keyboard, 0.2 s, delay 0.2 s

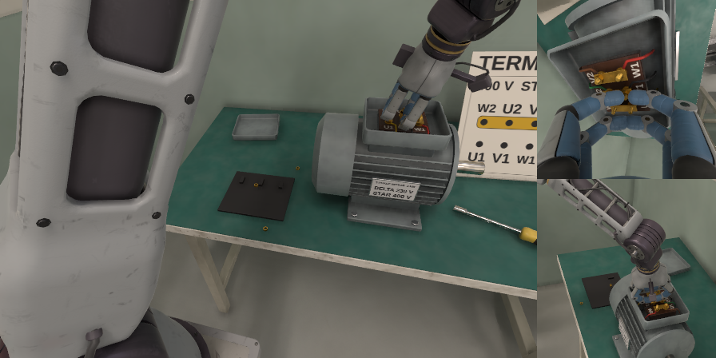R 229 305 492, -13 94 31, -48 22 -85, 4, tips 18 -10 132, 18 10 131, -18 5 128, -18 -5 128. Base. Camera 535, -5 68 73, 100 7 0

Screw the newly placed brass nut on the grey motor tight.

> w2 e5 x4
